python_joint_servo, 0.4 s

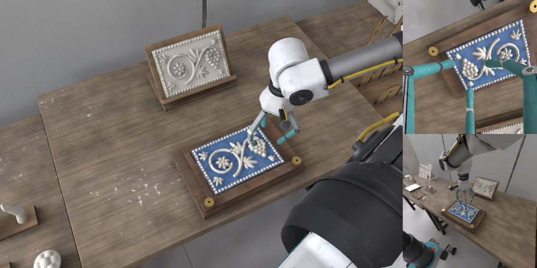R joints 2 96 -35 140 67 -64 32, 314 -398 179, 0 1 -100, 93 36 0, 65, tips 0 -39 200, 34 19 200, -34 20 200. Torso joints 546. Base. Camera 51 97 997, 40 -37 -84, -68 -73 0
arm.servo_j([0.030, 1.672, -0.614, 2.437, 1.166, -1.122, 0.555])
arm.gripper.move(0.065)
arm.move_thumb(0.000, -0.039, 0.200)
arm.move_index(0.034, 0.019, 0.200)
arm.move_middle(-0.034, 0.020, 0.200)
torso.move(0.546)
base.move(0.000, 0.000, 0.000)

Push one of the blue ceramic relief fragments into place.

arm.servo_j([0.078, 1.609, -0.503, 2.409, 1.272, -1.267, 0.290])
arm.gripper.move(0.086)
arm.move_thumb(0.000, -0.052, 0.200)
arm.move_index(0.045, 0.026, 0.200)
arm.move_middle(-0.045, 0.026, 0.200)
